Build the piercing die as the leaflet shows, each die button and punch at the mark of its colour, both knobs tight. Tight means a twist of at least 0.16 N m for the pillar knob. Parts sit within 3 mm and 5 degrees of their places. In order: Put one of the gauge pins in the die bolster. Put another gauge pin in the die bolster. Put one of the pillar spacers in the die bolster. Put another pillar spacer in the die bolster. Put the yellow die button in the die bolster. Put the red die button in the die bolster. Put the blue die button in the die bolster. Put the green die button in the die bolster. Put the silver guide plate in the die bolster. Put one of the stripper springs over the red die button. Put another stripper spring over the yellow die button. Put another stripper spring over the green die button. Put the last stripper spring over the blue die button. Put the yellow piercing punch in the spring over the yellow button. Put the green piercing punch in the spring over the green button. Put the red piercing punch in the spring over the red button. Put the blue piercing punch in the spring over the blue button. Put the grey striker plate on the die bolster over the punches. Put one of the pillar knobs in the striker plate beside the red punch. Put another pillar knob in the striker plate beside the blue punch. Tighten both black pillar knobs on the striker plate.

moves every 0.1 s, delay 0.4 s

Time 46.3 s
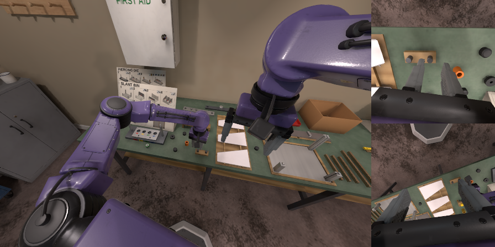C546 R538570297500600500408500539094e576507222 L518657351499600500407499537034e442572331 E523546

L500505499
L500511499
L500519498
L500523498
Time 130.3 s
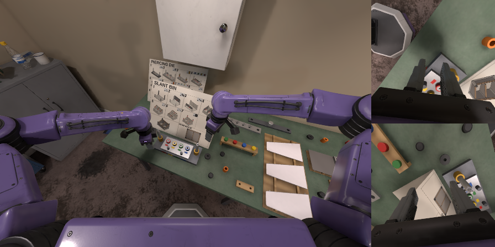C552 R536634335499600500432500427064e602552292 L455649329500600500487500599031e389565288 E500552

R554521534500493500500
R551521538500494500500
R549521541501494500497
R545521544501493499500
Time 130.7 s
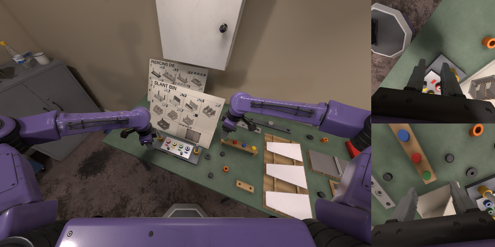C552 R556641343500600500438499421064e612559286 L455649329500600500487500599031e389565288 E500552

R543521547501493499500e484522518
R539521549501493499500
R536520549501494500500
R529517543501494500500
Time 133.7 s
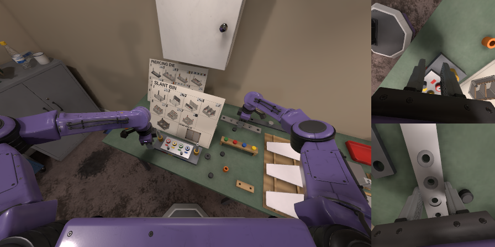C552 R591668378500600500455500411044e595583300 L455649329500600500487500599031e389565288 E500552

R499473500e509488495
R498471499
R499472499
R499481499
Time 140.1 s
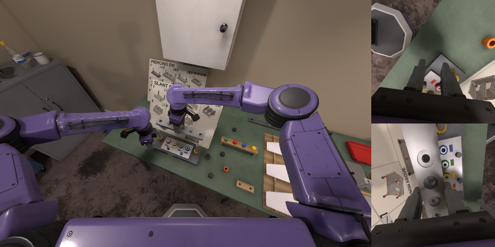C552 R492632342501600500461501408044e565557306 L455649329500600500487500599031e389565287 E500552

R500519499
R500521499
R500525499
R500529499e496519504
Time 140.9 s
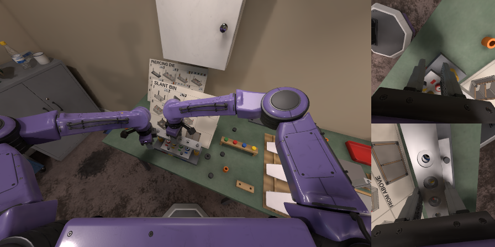C552 R489645335501600500462500408044e562559307 L455649329500600500487500599031e389565287 E500552

R500502499
hold
hold
R500502499500500500514
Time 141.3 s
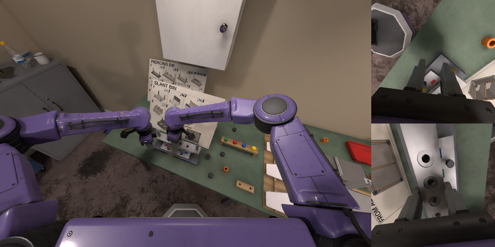C552 R489655335501600500462500408044e561566308 L455649329500600500487500599031e389565287 E500552

R500502499500500500512
hold
hold
R501499500 L499500501
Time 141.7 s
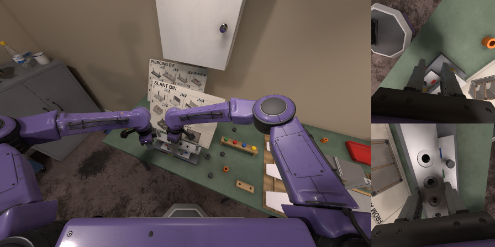C552 R489655335501600500462500408044e561566308 L455649329500600500487500599031e389565287 E500552

R501495500 L495500504
R501490500 L488501509500500500504
R502481498 L477503519e494507495
R506473496 L466505528500500500506e492509493
R516468491 L457506535e491509492
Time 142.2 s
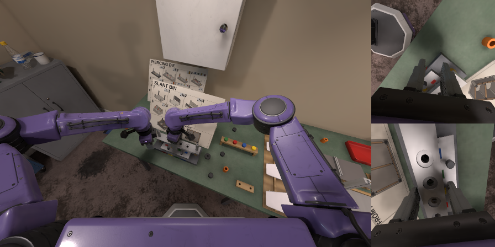C552 R489655335501600500462500408056e561567308 L455649329500600500487500599031e389565288 E500552

R528468485 L454506537501500500503e493510494
R540469480 L453506537
R546471475e551476485 L453506538
R547474471e551479482 L453506538
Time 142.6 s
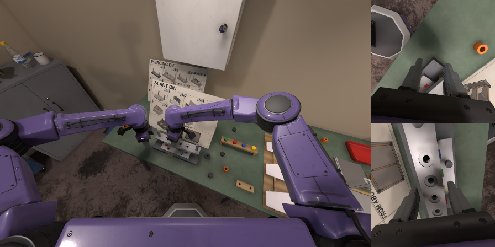C552 R489650335500600500462500408056e562563308 L448650334500600500487500599041e387566286 E500552

R543476469e547482480 L452506539
R533482473 L452506539
R523488479 L452506539
R512494488 L454506538
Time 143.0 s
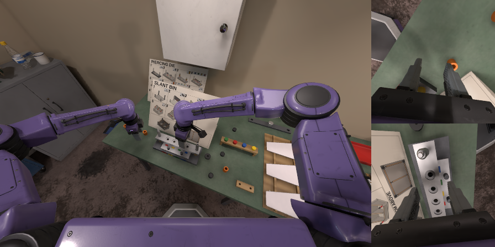C552 R501639329500600501462501408056e576554304 L432653347500600500487500599044e385569285 E500552

L456506536
R502499499 L465504529
R501500500 L475503521
hold
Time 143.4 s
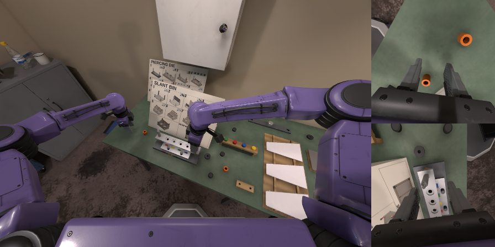C552 R513633320500600501462501408056e589549298 L416655360500600500487500599044e387572287 E500552

L496500505
hold
hold
hold
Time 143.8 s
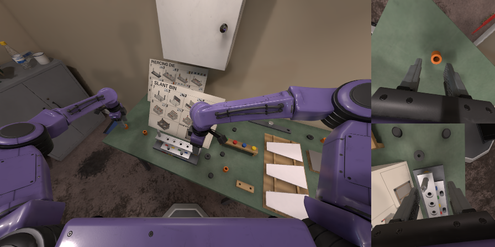C552 R515632318500600500462500408056e591548297 L403657370500600500487500599044e393576292 E500552

hold
hold
R500500500
hold
R500500501
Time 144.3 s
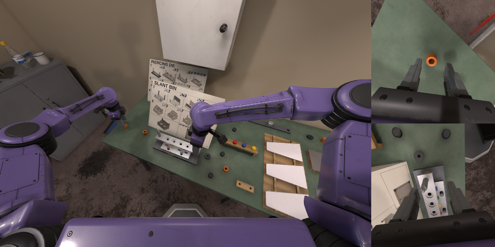C552 R515632318501600500462500408056e590548297 L402657372500600500487500599044e394576293 E500552

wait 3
L500505499
L501510498
L501519498e502511501
L501523498e503513502
L501522498e503513502
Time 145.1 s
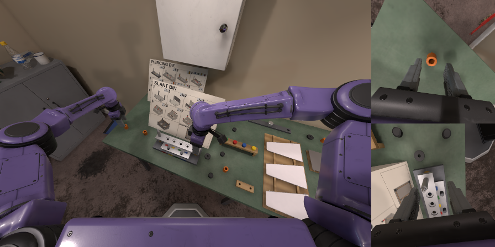C552 R515632319501600500462500408056e590548297 L402657372500600500487500599044e394576293 E500552

R500500500 L501517499
hold
hold
hold
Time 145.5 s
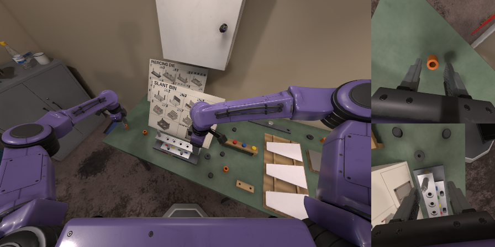C552 R515632319501600500462500408056e590548298 L402662372500600500487500599044e394579293 E500552

hold
L499500500500500500460
L500500500500500500460
L500500500500500500477
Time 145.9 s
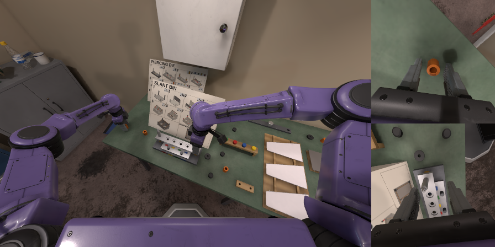C552 R515632319501600500462500408056e590548297 L402666371500600500487500599044e395581294 E500552

hold
L500497500
L500493500
L500486500
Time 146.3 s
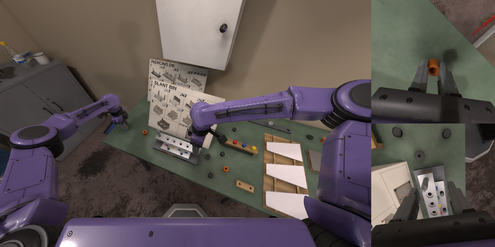C552 R515632319501600500462500408056e590548297 L402666371500600500487500599023e395581294 E500552

L500479500
L500477500
L500479500
L500486500
L500492500
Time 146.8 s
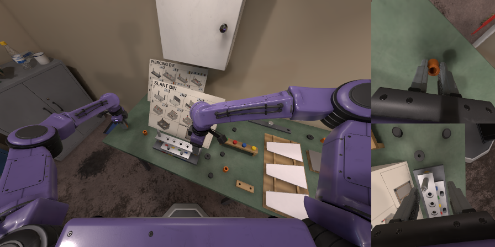C552 R515632319501600500462500408056e590548297 L402664371500600500487500599023e395580293 E500552

hold
hold
hold
L508498498
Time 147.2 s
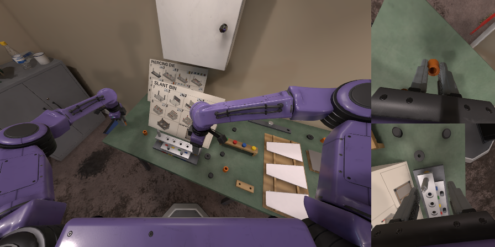C552 R515632319501600500462500408056e590548298 L402657371500600501487499599023e393577292 E500552

L517496495
L534493493e499494500
L548490492e504492504
L561487495e511492509
L566486498e518491514
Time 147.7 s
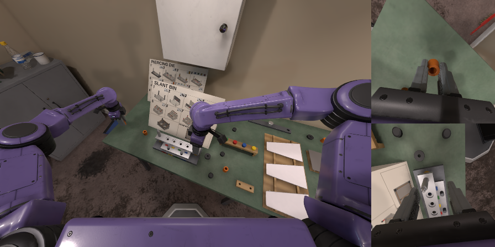C552 R515632319501600500462500408056e590548297 L403656371500600500487500599023e393576292 E500552

L569486500e523492516
L570485502e529491519
L570486499e531492519
L569487495e531491517
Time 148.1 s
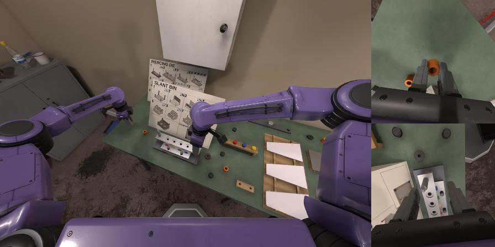C552 R515632319501600500462500408056e591548298 L417653369500600501487499599023e394573293 E500552

L567490487e527490513
L563493478e522490510
L556498465e512492505
L548500455
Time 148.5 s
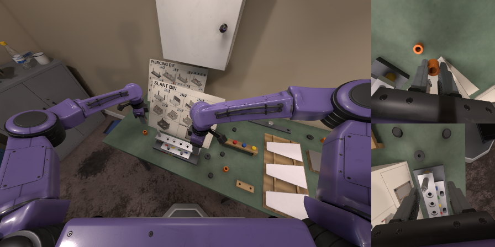C552 R515632319501600500462500408056e590548297 L440649369500600500487500599023e403570299 E500552

L538503447
L528504444499500500500
L518503452e492492495
L511502465
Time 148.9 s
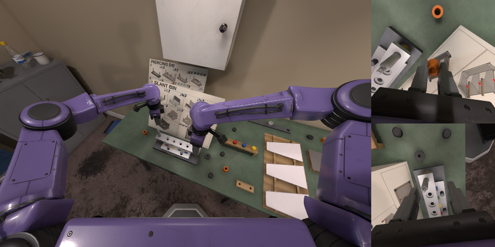C552 R514632319501600500462500408056e590548297 L462646363499600501487499599023e410567302 E500552

L505501481
L501501492
hold
hold
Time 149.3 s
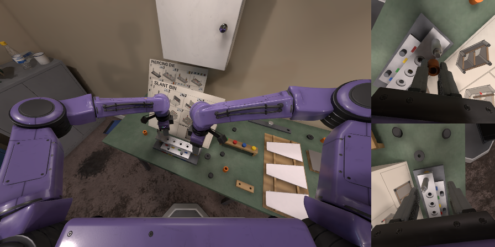C552 R515632319501600500462500408056e590548298 L474647345499600501487499599023e409563301 E500552

hold
L500502499
L500504499
L500507499
